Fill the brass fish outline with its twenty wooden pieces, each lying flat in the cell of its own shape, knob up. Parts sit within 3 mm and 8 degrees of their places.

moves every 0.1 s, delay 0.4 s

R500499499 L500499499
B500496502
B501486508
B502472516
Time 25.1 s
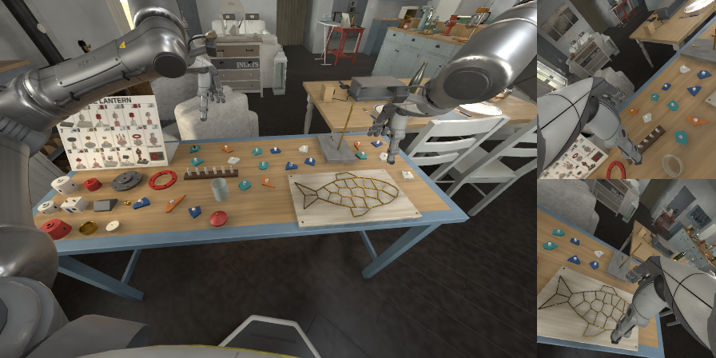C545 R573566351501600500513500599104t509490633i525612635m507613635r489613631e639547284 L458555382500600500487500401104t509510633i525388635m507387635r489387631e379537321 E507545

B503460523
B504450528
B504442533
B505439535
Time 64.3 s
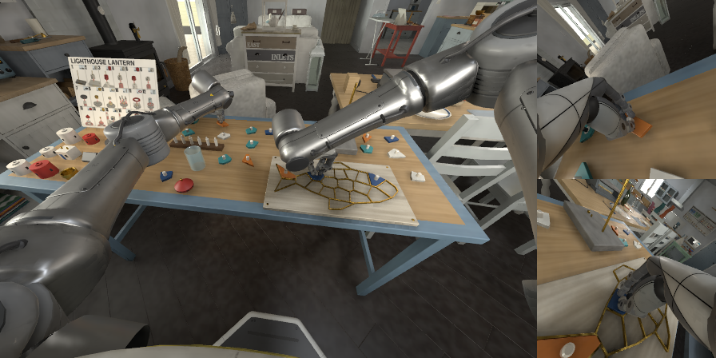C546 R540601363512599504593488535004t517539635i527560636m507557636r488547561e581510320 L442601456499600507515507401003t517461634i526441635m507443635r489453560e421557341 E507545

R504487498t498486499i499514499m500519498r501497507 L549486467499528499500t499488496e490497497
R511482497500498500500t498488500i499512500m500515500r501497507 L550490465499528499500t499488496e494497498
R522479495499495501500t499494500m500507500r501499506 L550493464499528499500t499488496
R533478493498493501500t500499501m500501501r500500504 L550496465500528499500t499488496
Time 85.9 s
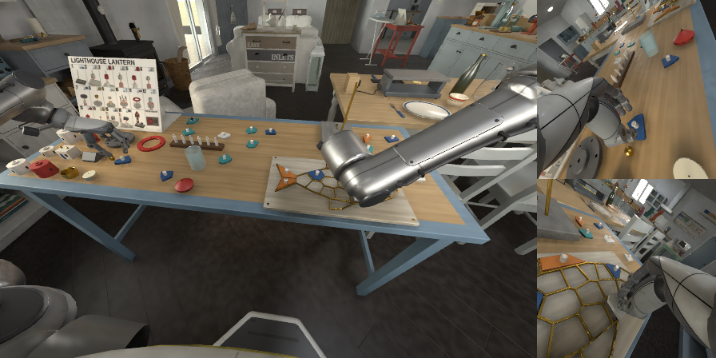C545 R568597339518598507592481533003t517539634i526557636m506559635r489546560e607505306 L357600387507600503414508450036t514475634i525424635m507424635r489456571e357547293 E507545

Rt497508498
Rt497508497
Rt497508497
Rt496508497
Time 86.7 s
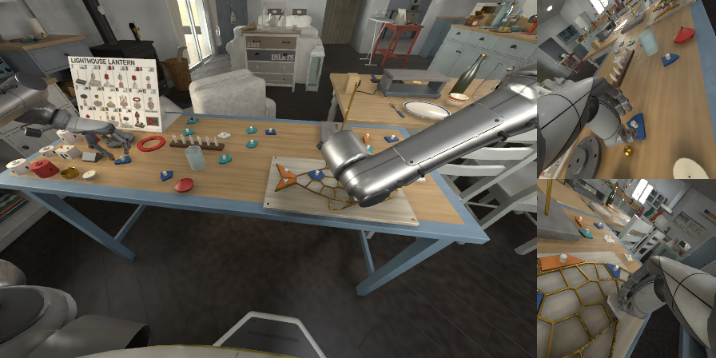C545 R568597339518598507592481533003t517539634i526557636m506559635r489546560e607505306 L357600387507600503414508450036t514475634i525424635m507424635r489456571e357547293 E507545

Rt496508498
Rt496508497
Rt496508497
R501499499501501500500t496508497 Lt500499500i500501500m500501500
R501499498502503501500t496508497 L501501499t501496500i500505500m500505500
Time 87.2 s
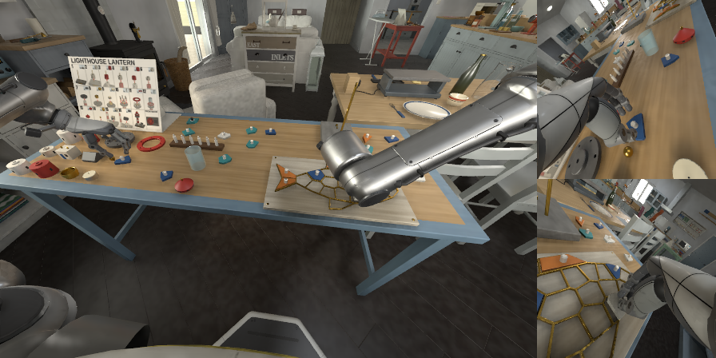C545 R568598339518598507592481533003t517539634i526557636m506559635r489546560e607505306 L357600387507600503414507450036t514475634i525424635m507424635r489456571e357547293 E507545

R498501498503505501500t496508497e510526506 L501503499
R500500499503507501500t496508497e528562507 L501505499t501496500i500505500m500505500
R504500500502506501500t496509497m500496498e526557503 L501505500t500497500i500505500m500505500
R506501500t496510497i498494498e512528500 L502505500t500497500i500505500m500505500
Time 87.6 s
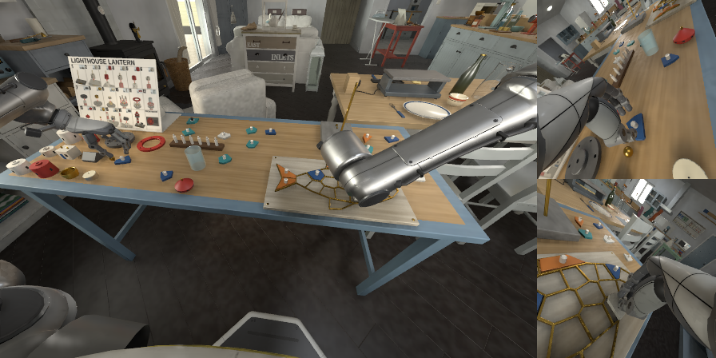C545 R569597339518598508593480532003t517539634i526557636m506559635r489546560e607505306 L357600387507600503414508450035t514475634i525424635m507424635r489456571e357547293 E507545

R502502499t496509497i499495498e503510501 L500505499t500497500i500505500m500505500
R500503499t496510497 L500505498t500497500i500505500m500505500
R500504499t496509497 L501503498t500497500i500505500m500505500
R501504499t496509497 L502501499t501497500i500505500m500505500
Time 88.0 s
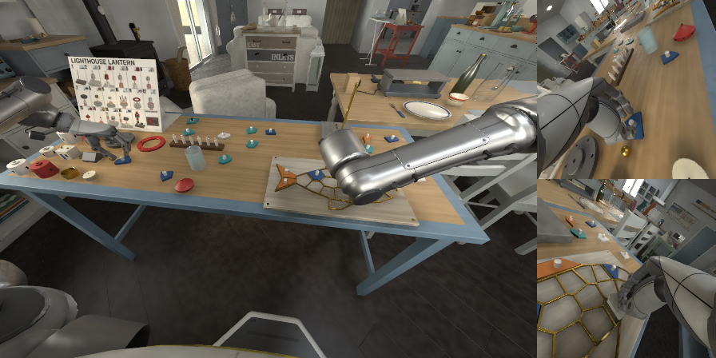C546 R569598339517598509595481524002t517539633i526557636m506559635r489546560e614522307 L357603387507600503414507450023t515470634i526431635m507431635r489456571e357548293 E507545

R501503499t495509497 L501499499t501496500i500505500m500505500
R499501499t495509497 Li500505500m500505500
Rt495509497 Lt501496500i500505500m500505500
R499500498499500502500t495509497 Lt501496501i500505500m500505500
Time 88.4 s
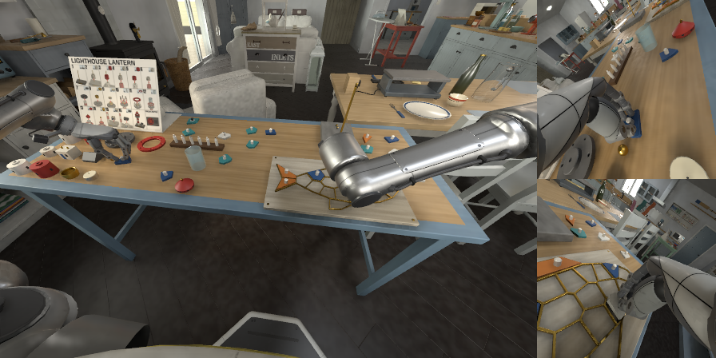C545 R569599339518598509595481524002t517539633i527557635m506559635r489546560e616525307 L357605387507600503414508450014t516467634i526437635m507437635r489456571e357550293 E507545

R500502498498500505500t495509497e504497496 Lt500498499i499502499m500501499
R502503499497500506500t495509497 Lt501493498i499504498m499503498r500500498
R504502500496500507500t495510497e508492491 Lt501488495i498505497m499505496r500500497
R503502500497500506500t495510497i498495498e505492493 Lt501488496r500500497
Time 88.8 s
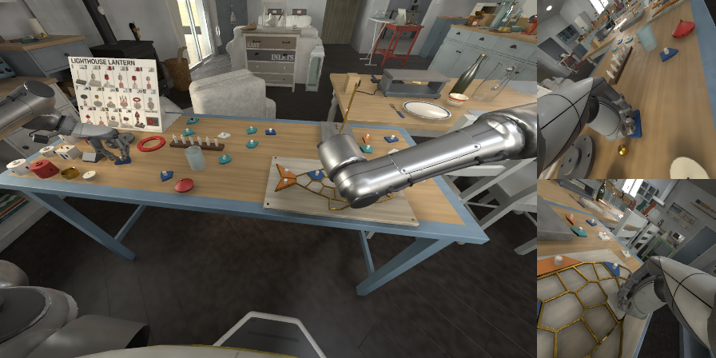C545 R568600339516598509595482524002t517539633i527557635m506559635r489546560e615526308 L357605387507600503414508450006t516464634i526442636m507442636r489456571e357550294 E507545

R502500500t495511496i498494498m500496498 Lt501488497i498507498m500506498r500500497
Rt495512496m500495498 Lt501489497i498508497r500500497
Rt495512496 Lt500489497r500500497
Rt495512496i498493498 Lt501488496m500505497r500499497
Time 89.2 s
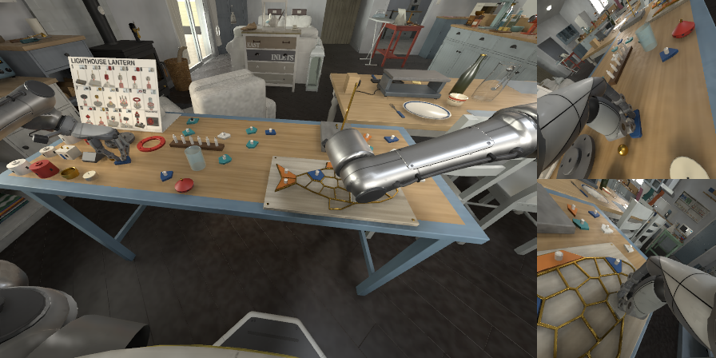C545 R569602339508600504597491524002t517539634i527557635m506558635r489546560e618524305 L357605387507600503414507450003t517462634i526442635m506443635r489456569e357550294 E507545

R501499499t498506498i499497499m500498499 L501496499t501487496r500499497
Rt500500499i500500499m500500499e497495501 L501493499t500487496r500499497
R501499499t500499500i500501500m500501500e495491501 L505487498t500487496r500499497
R500498499i500501500m500501500e495490501 L512481497500499500500t500487496
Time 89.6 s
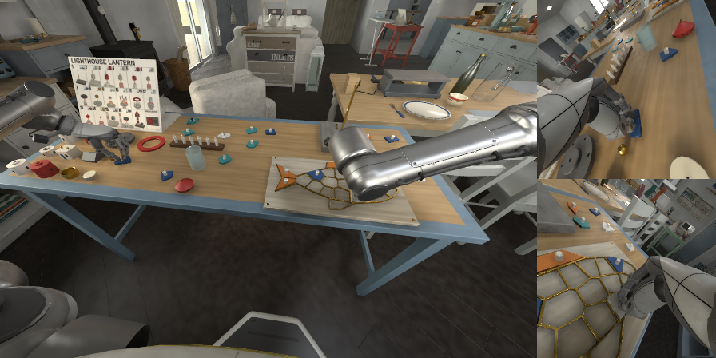C545 R569602339507600504597492524002t517540634i526557636m507558635r489546560e619522304 L357605387507600503414508450003t517462634i525443635m507444635r489456565e357550294 E507545

Rt500499500i500501500m500501500e496493501 L523478497500497500500t500487496r500499498
Rt500499500i500501500m500502500 L534477496500496500500t500487496r500499499
R501497499t499495500i500505499m500506500r500500501 L545477494499496500500t500487496
R501492499t499491500i499513499m500512500r500498505e502501499 L554476493499495499500t500487496
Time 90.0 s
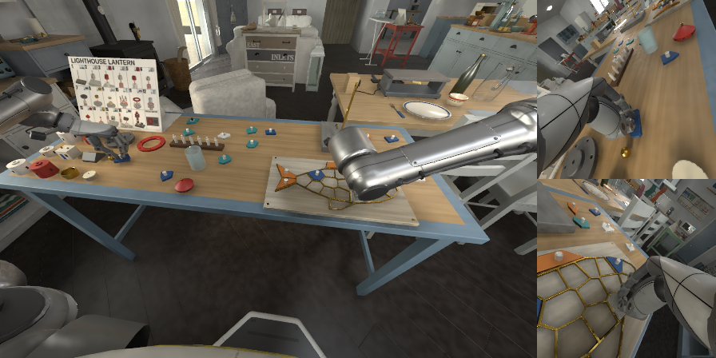C545 R569601339507600504597492524005t516538634i527558636m506559635r489546560e618519304 L360601387507600503414507449003t517462634i526443635m507443635r489455561e357547292 E507545

R504487500500498500500t498489500i499516499m500514500r500499506e506500495 L559476493500494498500t500487496
R509483502500495500500t498490500i499514500m500511500r500499506 L562477493500494498500t500487496
R518483505500490500500i500507501r500499506 L563481492499494499500t500487496
R526487509499485500500t500498501i500502501r500499505 L563487493499494499500t500487496
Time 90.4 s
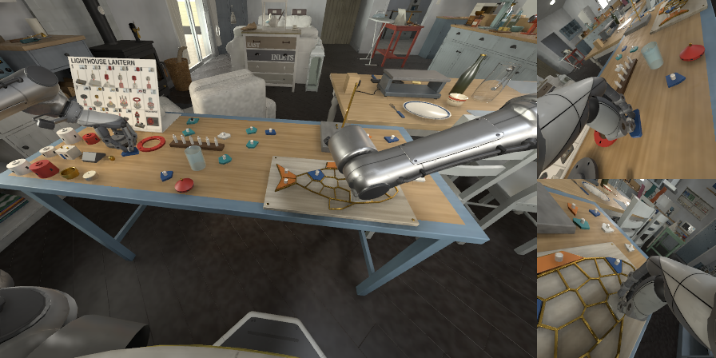C545 R569600339507600504597492524011t516535634i527561635m506563635r489546561e617518304 L374592386506600502417506445003t517462634i526443635m507443635r489454560e354542287 E507545

R534492512499479500500r500499504 L562493493500494499500t500487496
R541496515499475500500 L561497492500494499500t500488496e505502512
R546497516500472500500t500501500 L562498492500494498500t500488496e507503516
R547498517500471500500 L561498492499494498500t500487496e510510523
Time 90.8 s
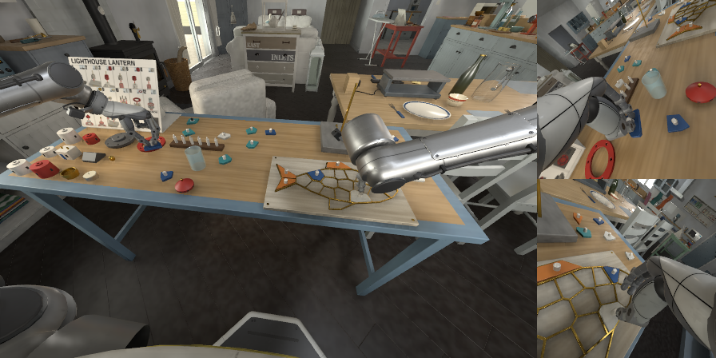C545 R575594342507600504592492538037t514524634i526577636m507576635r489544569e625516295 L404584383506600502423506436003t517461634i526443635m507443635r489454560e354536284 E507545

R547499517501471500500 L561499492499494499500t500487496e513514528
R547500517501471500500 L560500493500494499500t499487496
R547500516501471500500 L561499493500494499500t499487496
R547499517501472500500 L560499492499494499500t499488496
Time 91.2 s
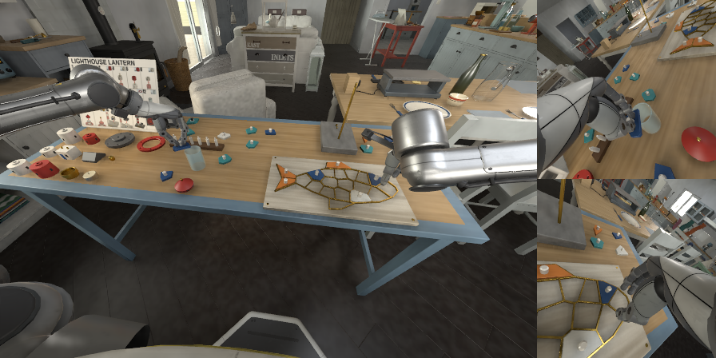C545 R593592350505600503570494571035t514525634i526576636m506576635r489544571e640518274 L430583380507600501430506429003t517461634i526443635m507443635r489454560e356537291 E507545

R544500516501473500500e506499476 L560499492499494499500t499487496
R540502515501475500500e502498488 L560500493499493499500t499487496
R533503513502479500500 L561499493500494499500t499487496
R525507510502485501500 L560499493500494499500t499487496
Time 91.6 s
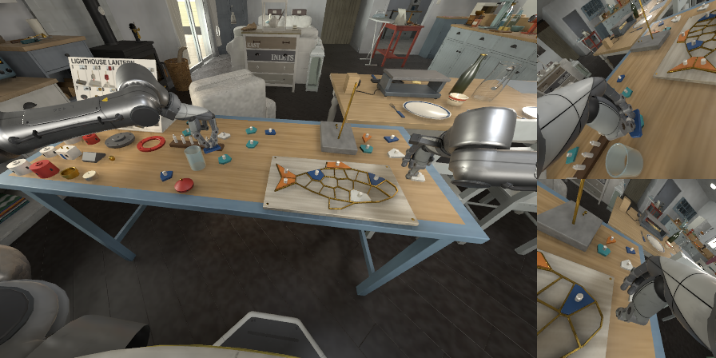C545 R613592357504600505534494594035t514525634i526576636m506576635r489544571e647520256 L456583377508600500436505423003t517461634i526443635m507443635r489454560e364544306 E507545

R518509507501490500500 L560499492499494499500t499487496
R511512504501493500500 L560499492499494500500t499488496
R505511501501496500500 L559499493500494500500t499488496e557505532
R502508500 L559499493500494499500t499487495e557503527
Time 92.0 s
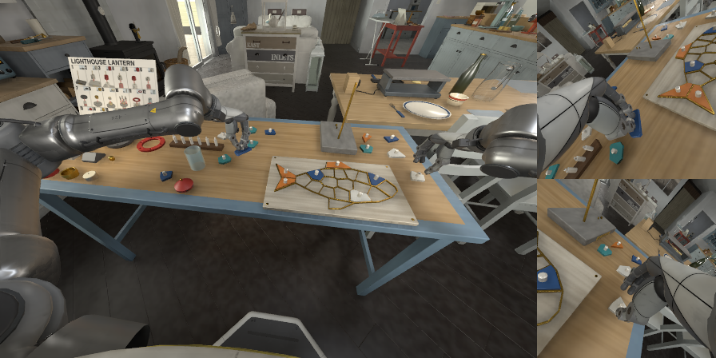C545 R626594362503600506506494600035t514525634i526576636m506576635r489544571e648519252 L479583374509600500443505418003t517461634i526443636m507443635r489454560e376549319 E507545

R500503499 L558499493500494499500t499487495m500505498e558500523
L559499493499494499500t499488496e561502519
L560499492499494499500t499488496e564501515
R498499499 L560498492500494500500t499488496m499505498e564499510
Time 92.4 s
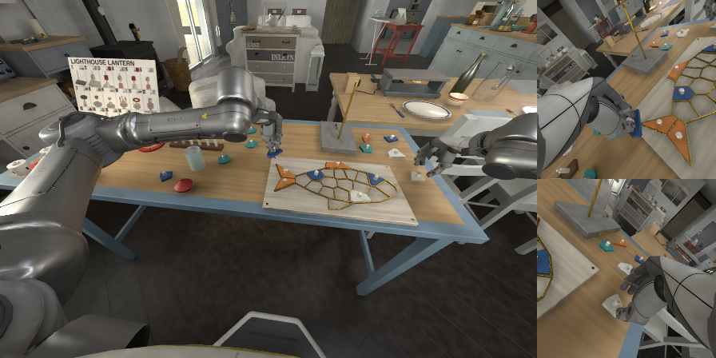C545 R630599364502600507496493600035t514525634i526576636m506576635r489544571e648521253 L506583372509600499451504413002t517461634i526442635m507443635r489454560e399553334 E507545

L559499493500494500500t499488496e565496506
L558501494500494499500t499488496e563498501
L555505494500494499500t498488496e559502496
L550508494500495499500t498488496e553502493
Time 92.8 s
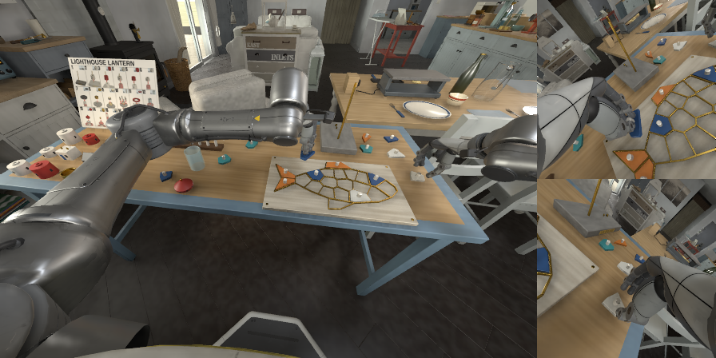C545 R630600364502600507497493600035t514525634i526576636m507576635r489544571e648521253 L535583368509600498460502408002t517461634i526442636m507443635r489454560e432553343 E507545

L541514495500496499500t498488496e543506492
L531517496500496499500t498488496e534509492
L522517497t498488496e524509493
L513517498500499499500t498488496
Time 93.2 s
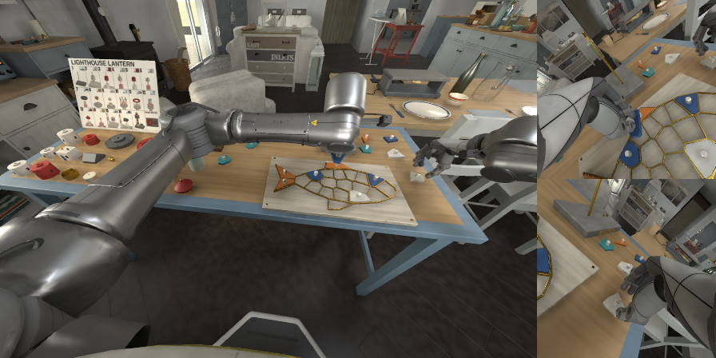C545 R630601364502600507497493600035t514525634i526576636m507576635r489544571e647522253 L557585366509600498468501405002t517461634i526443635m506444635r489454560e452553343 E507545

L505515499t498488496
L501513499t498488496
L499509500t498488496
L499505500t498488496
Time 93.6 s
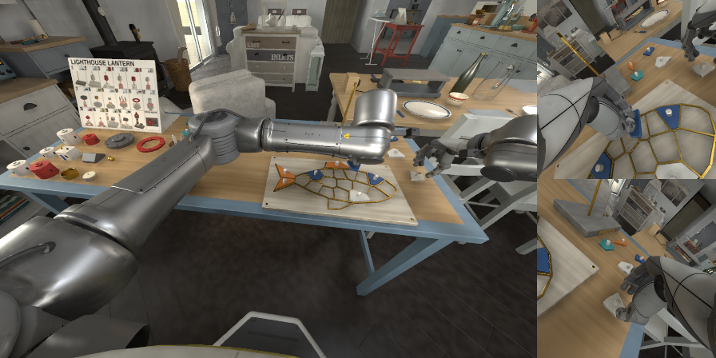C545 R630600364502600507497493600035t514525634i526576636m506576635r489544571e647521253 L570593365510599497472500404002t517461634i526443635m506444635r489454560e469555340 E507545

Lt498488496
L498500499t497488496
L498499499t497488496
Lt497488496
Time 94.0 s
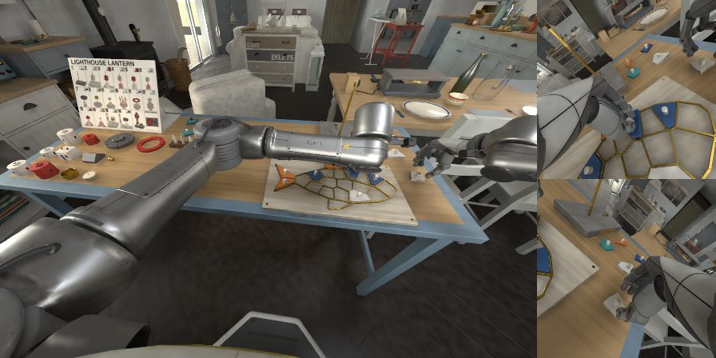C545 R630600364502600507497493600035t514525634i526576636m507576635r489544571e647521253 L571597364510599497472500404002t517461634i526443635m506444635r489454560e469558339 E507545

Lt497488496
Lt497488496
Lt497488496
R498498499 L497499500t497488496
R497498499 Lt497488496
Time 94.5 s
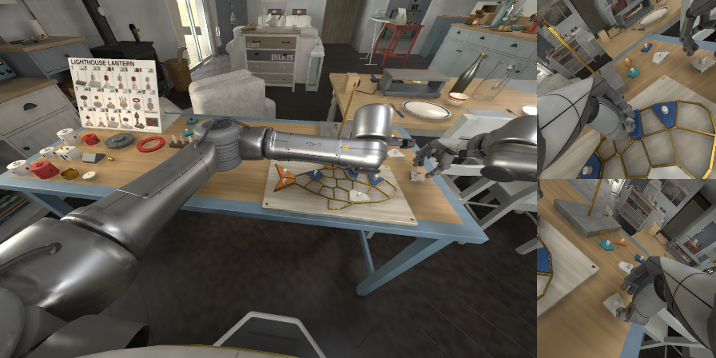C545 R630600364502600507497493600035t514525634i526576636m506576635r489544571e647521253 L571598364510599497472500404002t517461634i526443635m506444635r489454560e469558339 E507545

Lt497488496
Lt497488496
Lt497488496
Rt500502500i500498500 Lt497488496m500504498
R498504500500501500500t501505500i500494500m500496501 L498501499501498499500t496488496
R498510501t501506500 L498504500502496498500t496488496
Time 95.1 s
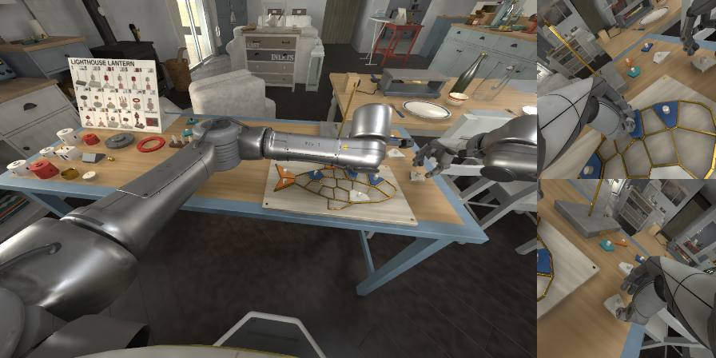C545 R630600364502600507497493600035t514525634i526576636m506576635r489544571e647521253 L571598365510599497472500404002t517461634i526443635m506444635r489454560e469558339 E507545

R498510501t501505500i500494500m500496500 L499505500t496488496
R498508499t501505500i500494500m500494500 L499505499t496488496
R498504499t501504500i500494500m500494500 L498503499t496488496
R499502499t501504500i500494500 L498501500t496488496
R499500499t501504500i500494500m500494500 L497500502t496488496
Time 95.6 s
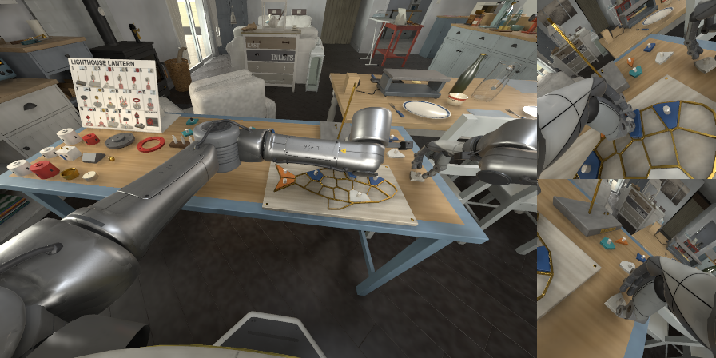C545 R629604365502600507498493600025t515530634i526570636m506573636r489544571e647523255 L571599365512599500476502403002t517461634i526443635m506444635r489454560e469560339 E507545

Rt501504500i500494500m500494500 L497500502t496488496
Rt501505500i500493500m500494500 L498500500502500502500t496488496
Rt501504500i500494499m500494499 L500501498505500504500t496488496
Rt501505500m500494499 L501502497506500505500t496488496
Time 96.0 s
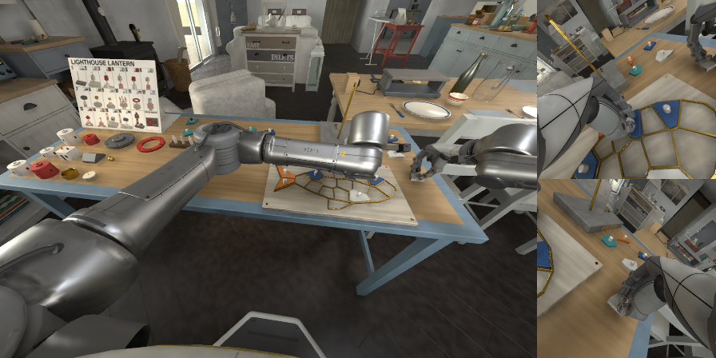C545 R629605365502600507497493600014t516535634i526563636m506566636r489544571e648524255 L570601365512599500476502403002t517461634i526443635m506444635r489454560e468561339 E507545

Rt500502499i499497499m500498499 L502502496506500505500t496488496
Rt501508497i498496499m500497498r500500498 L501501497504500503500t495488496
Rt501511496i498495498m500496497r500500497 Lt495488496
Rt501511496r500500497 Lt495488496
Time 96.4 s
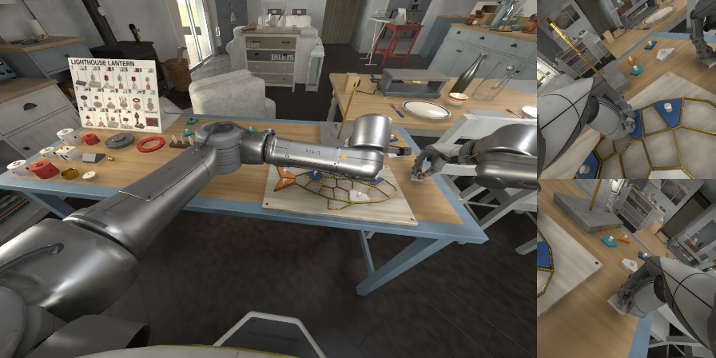C545 R629605365502600507497493600004t516538635i526557636m507560636r489544571e648524255 L570602366507600505476507403002t517461634i526443635m506444635r489454560e470560339 E507545

Rt501511497i499494498m500495498r500500497 Lt495488496
Rt501511497r500500497 Lt495488495
Rt501510497r500500497 Lt495488495
Rt501511497r500500497 L499500499t495488496
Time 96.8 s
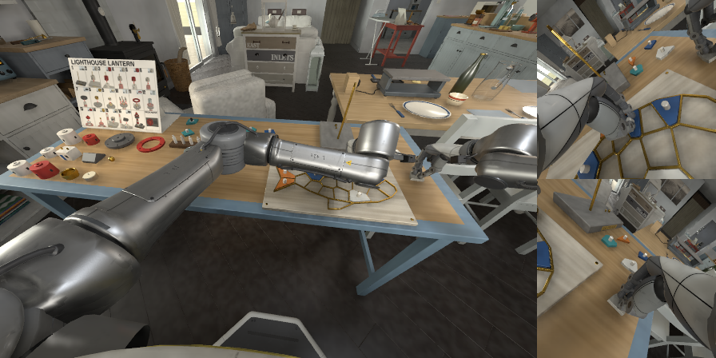C545 R629605365502600507497493600003t517539634i526556636m507560635r489544569e648524255 L570602365504600508475509404002t517461634i526443635m506444635r489454560e472559338 E507545

Rt501511496m499494497r500501497 Lt495488496
Rt501511496r500501497 Lt495488496
Rt501511496r500501497 Lt495488496
Rt500511497m500493497 Lt495488496
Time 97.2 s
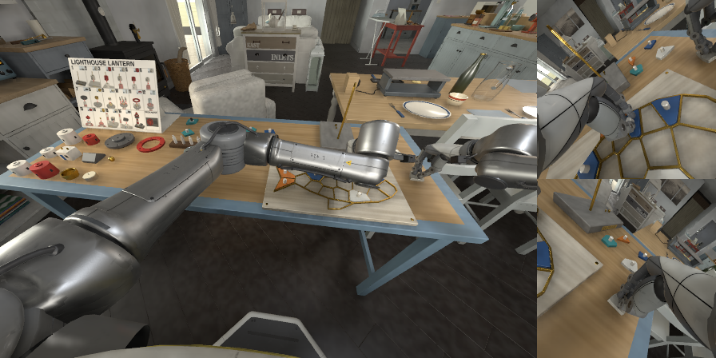C545 R629605365502600507497493600002t517540634i526556636m507560635r489544566e648524255 L570602365504600508475509404002t517462633i526443635m506444635r489454560e472559338 E507545

Rt500511497i498495498r500501498 Lt495488496
Rt500511497 Lt497493498i499504498m500502499
Rt500511496r500502499 Lt500499500i500501500m500501500
Rt500511496 L499499499t500501500i500499500m500499500
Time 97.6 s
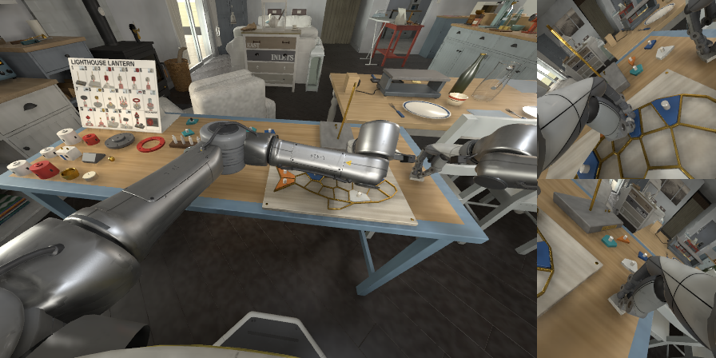C545 R629605365502600507497493600001t517541634i526555635m506560635r489545562e648524255 L571602365504600508475509404002t517461633i526443635m506444635r489454560e472559338 E507545

Rt500511496
Rt500511496m500492497 Lt500501500i500499500m500499500
Rt500511496 L499499499t500501500i500499500m500498500
R499497499t500512496 L499497499t499505500i500496500m500495500
R499494499t500512496 L500492499t498510500i500486500m500486500r500502505
R496488498500499500500t500512496 L497487500500499500500t498513500i499484499m500482500r500503507e500491501
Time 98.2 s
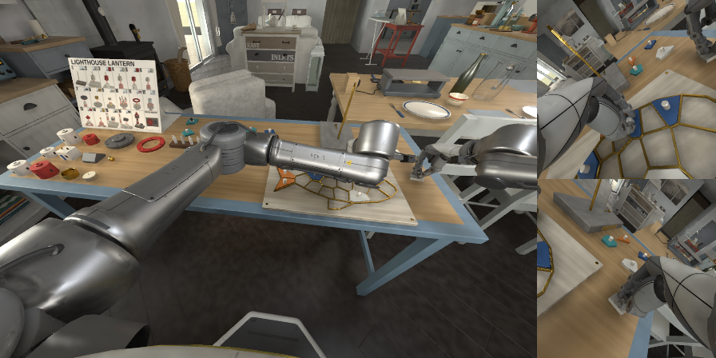C545 R629605365502600507497493600001t517541634i526555635m506560635r489547560e648524255 L571602365504600508475509404005t516463634i526441636m506443635r489454560e472559338 E507545

R489482497500495500500t500512496 L490482503500496500500t498511500r500502508e499489502
R480478495500489500500t500512496 L481481509500493500500t499506501i500494500r500501506e492489504
R471479492500484500500t500512496 L472486514499489500500t500501500m500499500r500500504
R462481490500479500500t500512496m499492496 L463491519499485500500t500498500r500500503
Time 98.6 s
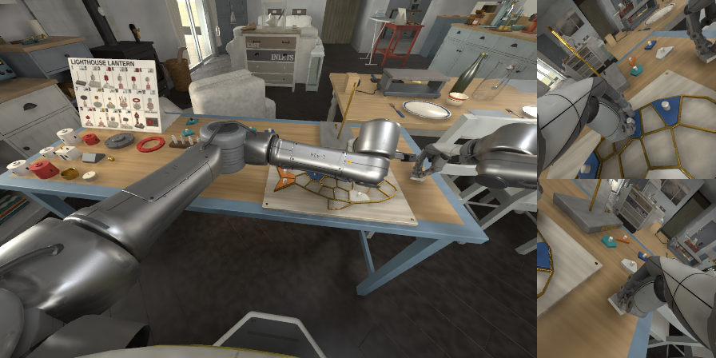C545 R629604365502600507497493600001t517541634i526555635m507560636r489547560e648523255 L571601365504600508475509404014t516467634i526436636m506437635r489454561e472559338 E507545

R455482489501473500500t500513496m499491496 L456495523499482500500
R449486487501470501500t500513496e495489508 L451497526499480501500
R446490486501469501500t499513496 L450498527499479501500
R445494486501469500500t499513496 L449498528499479501500e478499504
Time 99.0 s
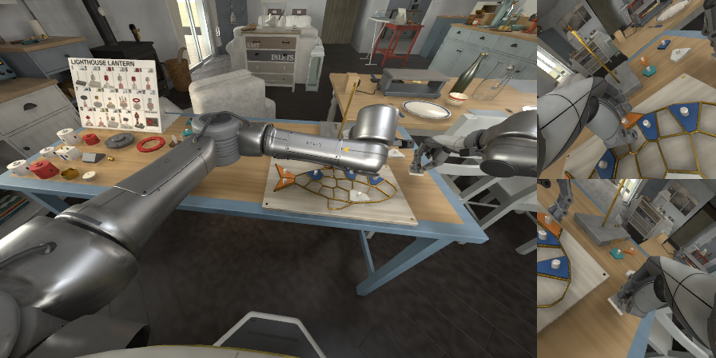C545 R620595362500600508479492597001t517541634i526555635m507560636r489547560e647518252 L561594370504600508488508401038t514477634i526423636m506424635r489457570e466555341 E507545

R445497486501469500500t499513496 L449499527499479501500e478485505
R445499487502469501500t499512496 L449500527499479501500e477471505
R445499487502469501500t499512495 L449499527500479501500e477467504
R446499486502469501500t499512495m500491495e496504520 L448499528500479501500e480476501
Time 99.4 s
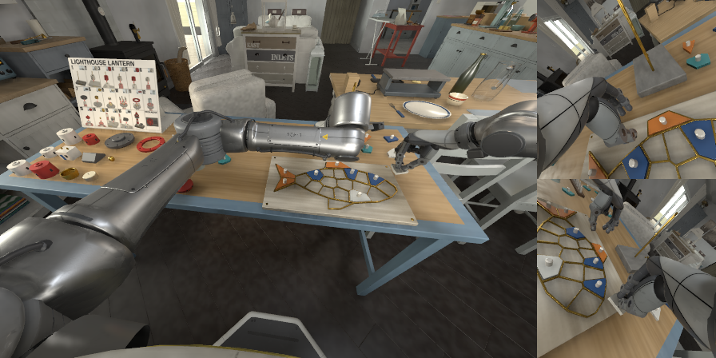C545 R601591358497600510444490582000t517541634i526555635m506560636r489547560e646515254 L544593380502600507514507401036t514475634i526423636m506424635r489457571e458556342 E507545

R446498486503469501500t499512495e489508534 L448498528499479501500e483480500
R448499487502470500500t499512496 L449498527499479501500e485485499
R453499489502473500500t498512496 L449498526500479501500e489483499
R460502489502477500500t498513496 L451500524500480501500e491489499
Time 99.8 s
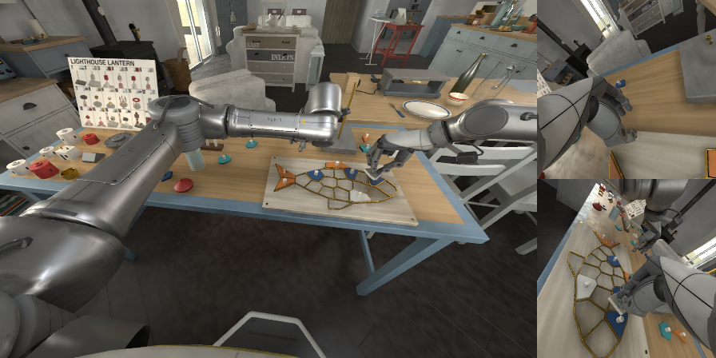C545 R576590352492599511411488544000t517541634i526555635m506560636r489547560e642517266 L520593393499600506547506412036t514475634i526423636m506424635r489457571e444544344 E507545

R469503491502482501500t498513496m500492496 L457500522501482501500e496496500
R477506493501488501500t498513496 L464504519501485501500
R486509496501493500500t498510497i499496499m501493497 L472506514501489501500
R492511497501496500500t497508497i499497499m501494497 L479509509500492501500
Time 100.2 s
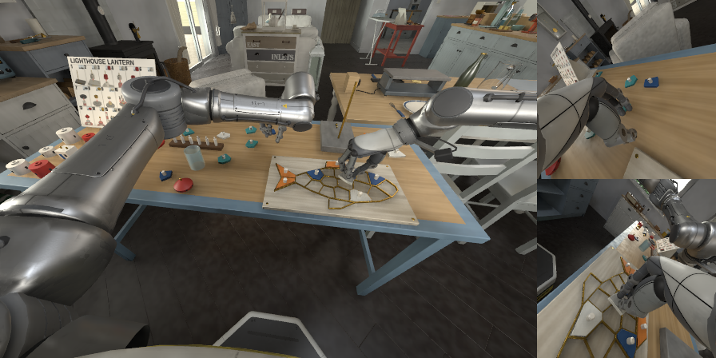C546 R557589347489599511401488507000t517541634i526555635m506559635r489547560e638518276 L500593404497600504569505428036t514475634i526423636m506424635r489457571e439538344 E507545

R496511498t497508497 L486512506500495501500
R498509498t497508497 L492512503501497501500
R499506499t497509497 L497509500
R500503499500500500500t497509497 L499505499
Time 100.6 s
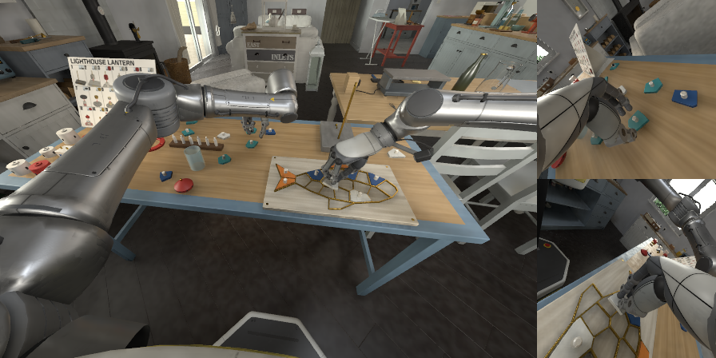C546 R547593344486598511402488486000t517541634i526555636m506560636r489547560e635522285 L484595413495600504585507447036t514475634i526423636m506424635r489457571e436539343 E507545

Rt497509497
R499499499t497509497i499498499
Rt497509497
Rt497509497
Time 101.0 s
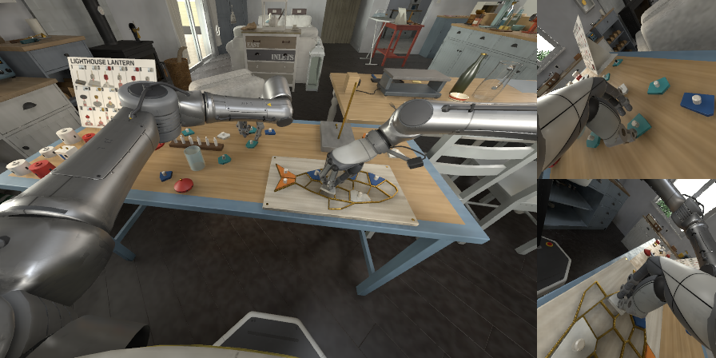C546 R546597344486598511402487486001t517540634i526555636m507560635r489547560e634524286 L481600414494600504587507451036t514475634i526423636m506424635r489457571e436541344 E507545

Rt497508497
Rt497508497
Rt497508497
Rt497508498
R499500499500499500500t497508498 L498502499t500498501i500504500m500502501
R499503498500496501500t497508498 L497507499t501496501i500506500m500504501
